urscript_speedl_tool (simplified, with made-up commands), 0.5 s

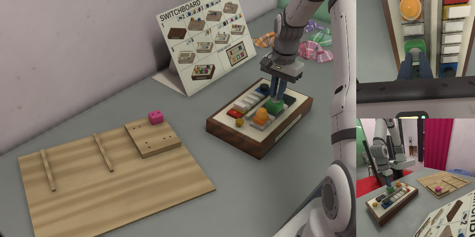R 292 666 950, 0 100 0, -75 0 66, 12. Base. Camera 788, -1 62 78, 100 1 0

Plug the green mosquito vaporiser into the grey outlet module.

speedl(in_tool([0.000, 0.001, 0.021, 0.00, 0.00, 0.00]), a=5)
rq_move(227)
set_base([0.000, 0.000, 0.000])
